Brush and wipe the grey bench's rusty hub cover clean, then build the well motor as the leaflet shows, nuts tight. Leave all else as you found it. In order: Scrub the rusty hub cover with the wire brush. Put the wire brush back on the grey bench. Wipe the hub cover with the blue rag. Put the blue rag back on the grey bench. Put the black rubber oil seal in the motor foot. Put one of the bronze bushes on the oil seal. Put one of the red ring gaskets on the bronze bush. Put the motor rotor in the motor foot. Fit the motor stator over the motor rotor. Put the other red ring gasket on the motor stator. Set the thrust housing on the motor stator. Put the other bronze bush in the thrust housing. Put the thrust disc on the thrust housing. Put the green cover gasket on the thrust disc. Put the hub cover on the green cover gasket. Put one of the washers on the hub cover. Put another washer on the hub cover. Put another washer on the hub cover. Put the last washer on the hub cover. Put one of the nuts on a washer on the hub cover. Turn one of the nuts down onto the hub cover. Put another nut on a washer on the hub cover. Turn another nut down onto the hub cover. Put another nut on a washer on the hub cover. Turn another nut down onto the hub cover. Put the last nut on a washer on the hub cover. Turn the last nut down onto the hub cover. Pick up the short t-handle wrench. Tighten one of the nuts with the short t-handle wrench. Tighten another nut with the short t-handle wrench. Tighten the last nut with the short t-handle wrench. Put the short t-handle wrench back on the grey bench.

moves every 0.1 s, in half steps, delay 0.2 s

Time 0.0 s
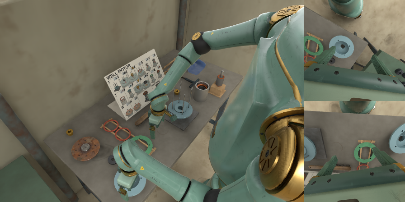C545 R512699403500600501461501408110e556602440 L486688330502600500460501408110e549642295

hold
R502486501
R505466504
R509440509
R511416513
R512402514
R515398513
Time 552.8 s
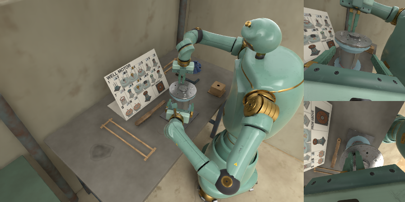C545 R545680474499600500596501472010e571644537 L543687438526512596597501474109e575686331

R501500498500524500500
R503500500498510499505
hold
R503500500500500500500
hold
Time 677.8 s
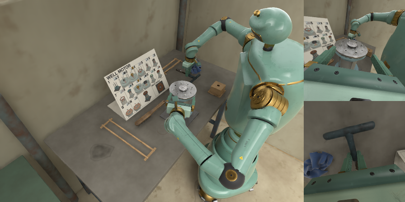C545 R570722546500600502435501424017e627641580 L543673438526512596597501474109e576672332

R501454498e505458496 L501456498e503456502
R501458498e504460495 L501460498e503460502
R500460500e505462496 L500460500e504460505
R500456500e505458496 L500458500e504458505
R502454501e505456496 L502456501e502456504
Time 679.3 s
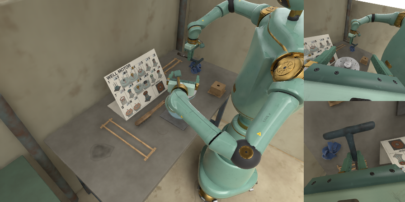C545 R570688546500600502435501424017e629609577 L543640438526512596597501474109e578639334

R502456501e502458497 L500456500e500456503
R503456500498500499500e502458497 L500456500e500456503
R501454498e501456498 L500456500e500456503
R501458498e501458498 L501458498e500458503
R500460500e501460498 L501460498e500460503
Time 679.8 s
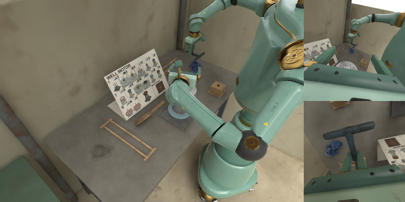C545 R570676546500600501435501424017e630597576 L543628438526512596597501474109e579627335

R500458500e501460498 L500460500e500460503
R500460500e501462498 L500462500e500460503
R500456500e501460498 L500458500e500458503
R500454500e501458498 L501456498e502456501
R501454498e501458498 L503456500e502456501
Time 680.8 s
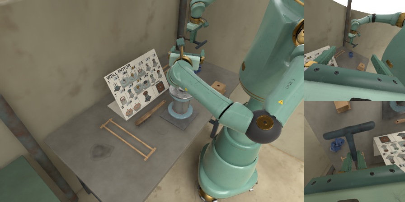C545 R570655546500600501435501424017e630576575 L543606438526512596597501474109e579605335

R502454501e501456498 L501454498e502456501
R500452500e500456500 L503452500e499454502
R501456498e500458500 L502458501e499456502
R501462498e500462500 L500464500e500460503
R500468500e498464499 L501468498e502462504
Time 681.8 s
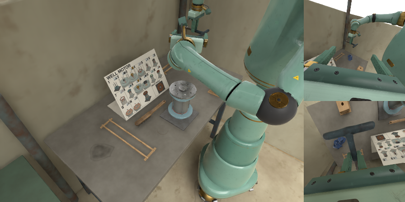C545 R570638546500600502435501424017e631560575 L543590438526512596597501474109e580588336

hold
R501498491493504500500 L503500500499506504500
R501498481487510501500 L506504502497512510495
R503500472480518500500 L506508505497520518500
R503500465474522501500 L507510508495526524495
R504502464470522503500 L507512508496528526500
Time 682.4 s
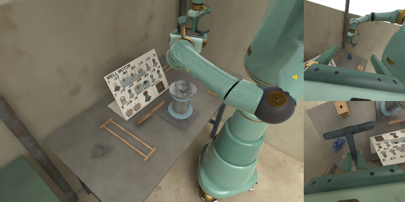C545 R570638543500600496431497427017e632561575 L543591438530515594595505469104e577588338

R503500462469522502500 L507512508496528526496
R502500460469524502500 L508514506496528526500
R502500460469524502500 L506514505496528526496
R503500462470524503500 L505514506496528526500
R503500462469524502500 L504514505496526526495
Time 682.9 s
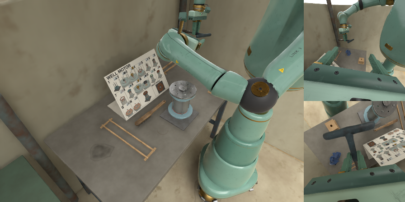C545 R570639534495595470418479446017e637564576 L544594440548527583580525446090e570586347

R501500461469522502500 L504514505496526526500
R501500461469522502500 L506514505496528526496
R500498463470524503500 L505514504493528527500
R501498464470524503500 L504514505493528527495
R501498464469524502500 L502514504496528526500
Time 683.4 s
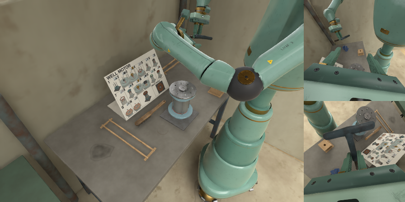C545 R570639524485584448410466472017e642568576 L545598442559543569556539427082e564583355

R501498464469524502500 L502516504496526526496
R499498460469524502500 L502516504496526526500
R500498456470522503500 L504514505496528526496
R498500449470522503500 L505514506496528526500
R495504442470524500500 L507514508496528526497
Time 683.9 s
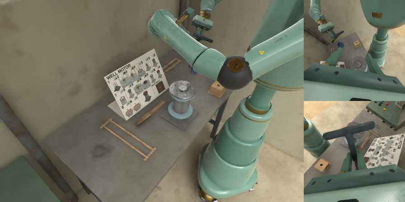C545 R570639515470568433408461502017e647573576 L546603443562560551527546415068e560580363

R496504438470524500500 L510514510496528526500
R498502439470524503500 L513514512496528526500
R498502439470524503500 L516514512496526526500
R498502439469524502500 L516514512496526526495
R498502439469524502500 L513514512496528526500e497504528
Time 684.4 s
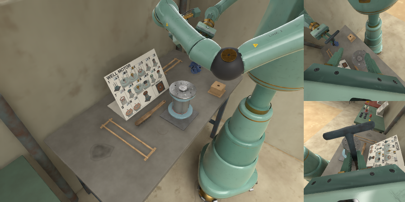C545 R568640500454548425412464531017e649583572 L548607446556576534493545411066e557578369

R498502439470524503500 L512514514496528526497
R496504440470524503500 L512514514496528526500
R496504440470524503500 L512514514496528526497
R496504440470524503500 L512512514496526526500
R496504440470524503500 L512512514496526526497
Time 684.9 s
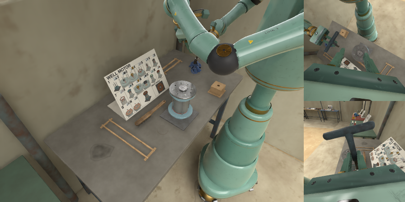C545 R567642485438527427422475557017e658603559 L551611449543589518461536415054e556579376

R497504443470524503500 L512512514496528526500
R494504444472522502500 L512512514496528526500
R487506446477518501500 L511512515496528526500
R479508450482516501500 L511512515496526526495e504510528
R475508457484512501500 L511512515496528526500
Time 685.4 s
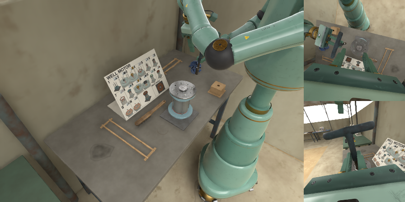C545 R565643471423508436436491576017e669620534 L554614453523597506435520427052e556579382

R474508461487508501500 L511512515495526524500
R481506471494506501500 L513516517496520519500
R489502482 L511518518498514513500
R494500491 L514520518
R496498495 L512518514500502503503
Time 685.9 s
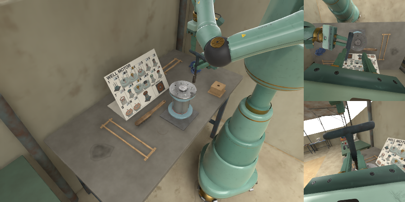C545 R559646461418501443443499582017e667625518 L557618458503600499418502443047e557582388

R500500497 L509514509
L505508504500500500496
hold
hold
hold
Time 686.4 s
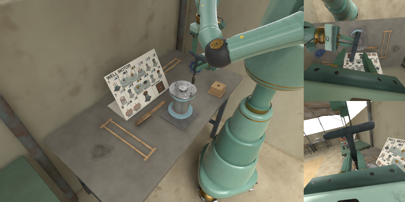C545 R559646460418501443443498582017e667625518 L559621460502600499417501444046e559584390

hold
L500500500
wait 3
L501512498
L501524498500498500489e514528498
L501536498
L501540498
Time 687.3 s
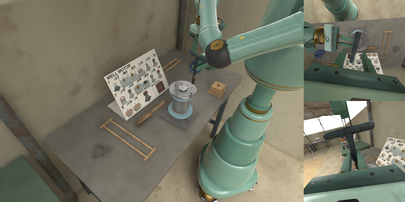C545 R559646460418501443443498582017e667625518 L559624460502600499417501444035e560587390

L501542498
L501540498
L501534498
L501528498
L500518500
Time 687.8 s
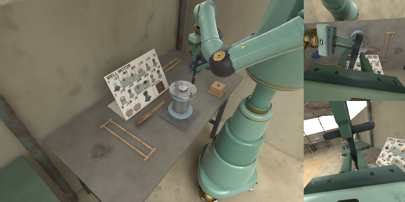C545 R559646460418501443443498582017e667625518 L559634460502600499417501444035e565594390

L500510500
L500504500
hold
hold
L500498500500500500466
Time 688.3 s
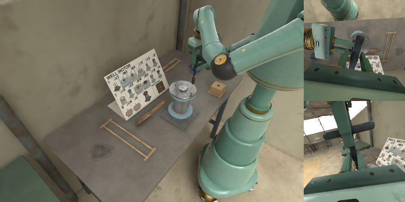C545 R559646460418501443443498582017e667625518 L559637460502600499417501444035e566596390

hold
hold
L501500498
hold
hold
hold
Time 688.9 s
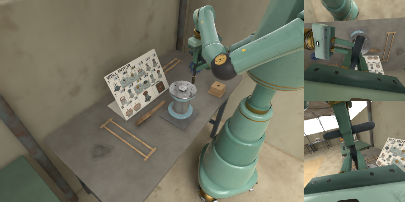C545 R559646460418501443443498582017e667626518 L559637460502600499417501444017e566596389

R500498500500500500523
hold
R502500501
hold
hold
hold
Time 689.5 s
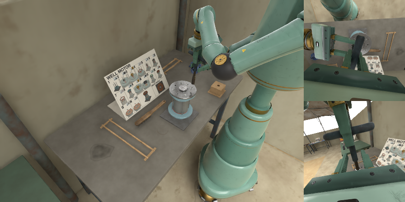C545 R559646460418501443443498582040e667625518 L559638460502600499417501444017e566596389

R508500503500500500510
R517500510500500500540
R526502519
R531508525500500500537 L502498501
R529524528
R523540529e513496502
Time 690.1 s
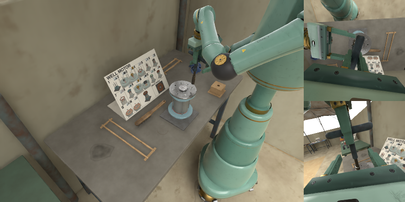C545 R563646463418501443443498582095e671624520 L559637460502600499417501444017e566596389

R516554529
R509560529
R503564520
R496566512501500498500
R491568506502500497500
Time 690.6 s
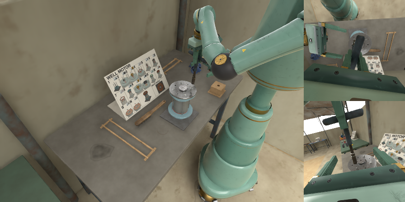C545 R567659471418501443443498582110e671625518 L559637460502600499417501444017e566596390

R488566503504500495500
R492558501
R496542499
R498524499
R500512500501500498500
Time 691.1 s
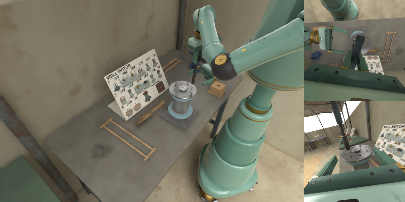C545 R565675472418503442442498582110e662627513 L559638460502600499417501444017e566596390

hold
hold
hold
L500504500
L498510499e510514500
L498516499
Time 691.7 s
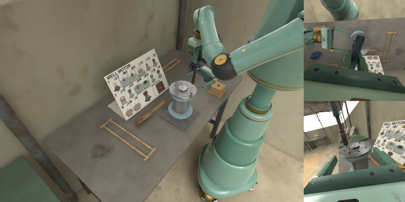C545 R565677472418504442442498582110e661627512 L559638460502600499417501444017e566597390

L500518500
L502516501
L503514500
L501510498
L500506500
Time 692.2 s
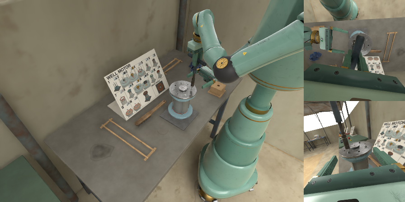C545 R565677472418504442442498582110e661627512 L559642460502600499417501444017e569600390

L500502500
hold
L501500498
hold
hold
hold
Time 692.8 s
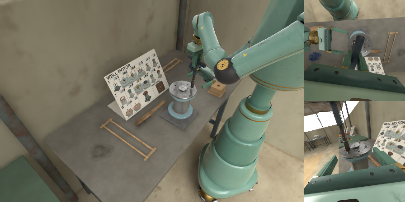C545 R565677472418504442442498582110e661627512 L559644460502600499417501444017e570601390

L500500500
L502504501
L502506501
L500504500
L500504500
hold
L500506500
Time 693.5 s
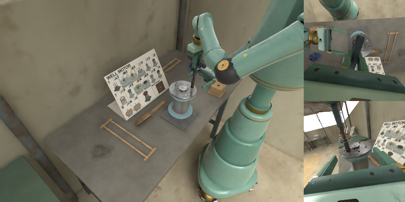C545 R565677472418504442442498582110e661627512 L559645460502600499417501444017e570601390

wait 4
L500506500502506501500
L500506500502514501500
L500506500500522500500
L498506499501526498500
L500506500501528498500
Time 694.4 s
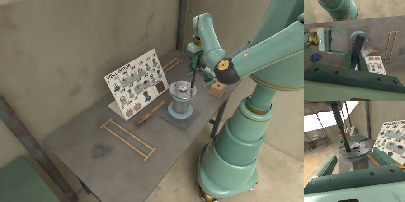C545 R565677472418504442442498582110e661627512 L559645460501600499414501449017e570601390

L501506498500528500500
L503506500500528500500
L501506498500530500500e508510499
L500506500500530500500
L501504498500528500500
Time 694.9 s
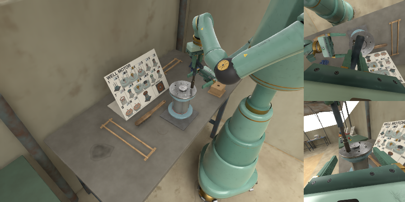C545 R565677472418504442442498582110e661627512 L559645460501600498404501471017e570602390

L501504498500524500500
L500500500500518500500
L502498501500510500500
hold
hold
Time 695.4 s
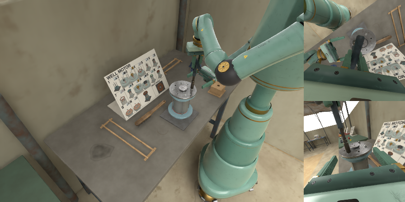C545 R565677472418504442442498582110e661627512 L559646460501600498400501492017e571602390

hold
hold
L501500498
L501502498
hold
L500502500
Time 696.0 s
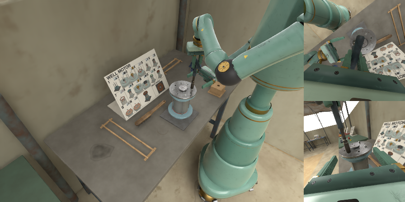C545 R565677472418504442442498582110e661627512 L559646460501600498400500492017e571603390

hold
hold
L500502500500508500500
L500502500500516500500
L501502498500524500500
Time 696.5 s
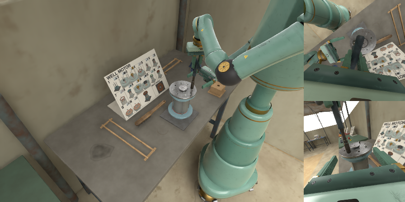C545 R565677472418504442442498582110e661627512 L559646460501600498400501494017e571602390

L501502498500530500500
L501502498500528500500
L501502498498524499500
hold
hold
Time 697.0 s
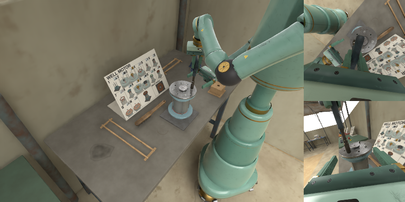C545 R565677472418504442442498582110e661627512 L559646460500600498401501516017e571602389

L503502500500504500500
hold
hold
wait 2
L501502498500506497500
L503502500500512497500e506506502
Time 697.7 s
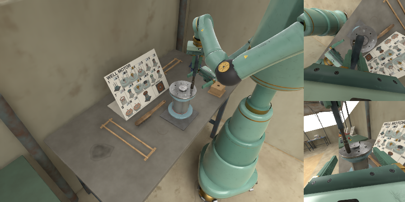C545 R565677472418504442442498582110e661627512 L559646460500600498402500518017e571602390

L503502500500518500500
L503500500500522500500
L503500500500522500500
L501500498500518500500
hold
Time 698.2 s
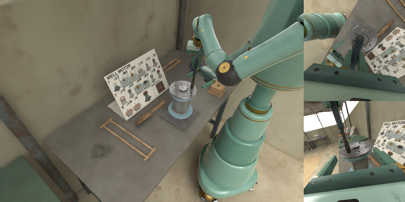C545 R565677472418504442442498582110e661627512 L559646460500600498405500531017e572603390

hold
hold
L503500500498508499500
L503500500498514499500
L503500500498520499500
L501500498500522497500
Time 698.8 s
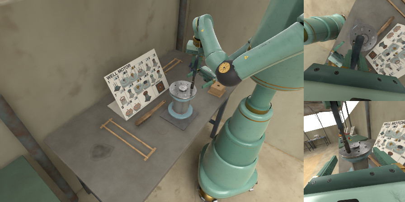C545 R565677472418504442442498582110e661627512 L559646460500600498407500536017e572603390

L501500498501522498500
L503500500500518500500
hold
hold
hold
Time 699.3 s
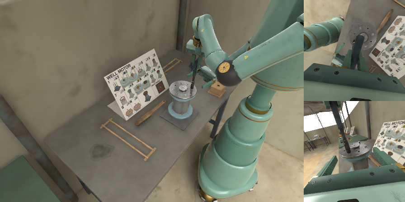C545 R565677472418504442442498582110e661627512 L559646460499600498413500550017e572603390

L501500498500508497500
L501500498500514497500
L503500500500520497500
L503500500500524500500
L503500500500522500500
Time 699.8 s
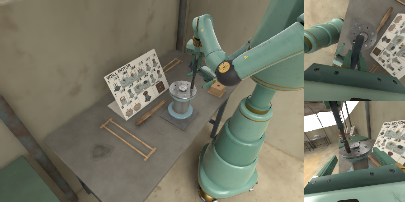C545 R565677472418504442442498582110e661627512 L558646460500600498416501554017e572603390

L503500500501518498500
hold
hold
hold
L503500500500510497500
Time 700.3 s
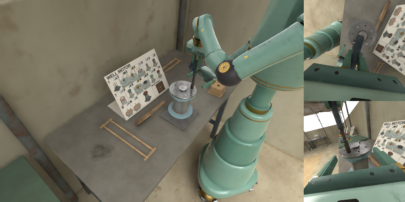C545 R565677472418504442442498582110e661627512 L558646460499600498423500564017e572603390

L503500500498516499500
L503500500498524499500e506506502
L503502500501528498500
L503502500501526498500
L503502500500522497500
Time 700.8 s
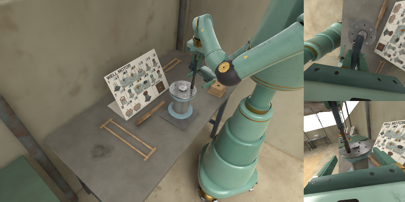C545 R565677472418504442442498582110e661627512 L558646460499600498430501572017e572604390

hold
hold
hold
L504502498500512500500
L504502498500518500500
